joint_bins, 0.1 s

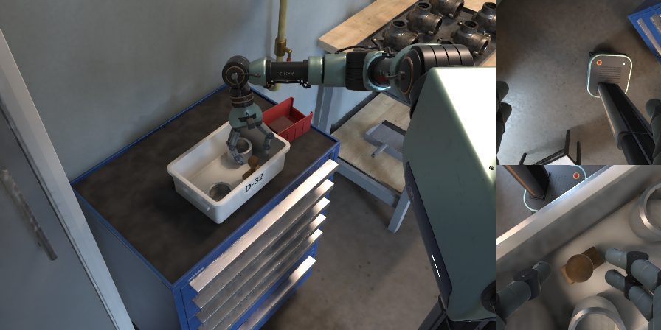R joints 0 55 82 -104 98 160, 369 -472 91, -17 38 -91, 96 26 -7, 52, tips 0 -35 145, 12 34 146, -12 34 146. L joints 13 122 139 -59 76 -49, 314 325 410, 0 0 -100, 0 -100 0, 126, tips 0 75 145, 12 -74 147, -12 -74 147. Torso joints 944. Camera 412 385 1009, -2 -67 -75, -100 3 1

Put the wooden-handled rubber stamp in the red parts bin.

129 125 125 125 128 126 104 128 128 128 128 128 128 128 128 128 128 128 128 128 128 128 255 128 128 128 128 128 128 128 128 128 128
